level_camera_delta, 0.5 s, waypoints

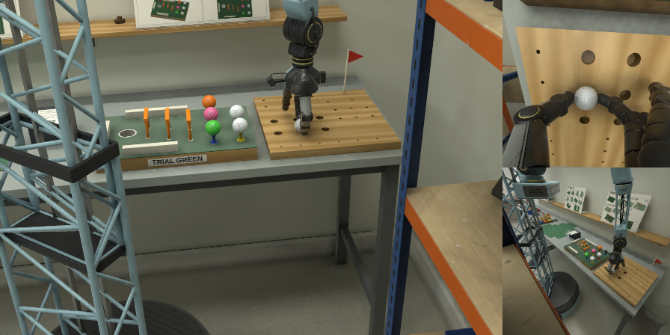R 121 804 1659, 0 100 0, -12 0 99, 38, tips 0 -32 175, 30 112 167, 0 29 177, -30 112 167. Base. Camera 832, -2 50 87, 100 3 0

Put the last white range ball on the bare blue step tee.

R485474508500500500486t500508498i500485508m500488497r500486508 B500500500
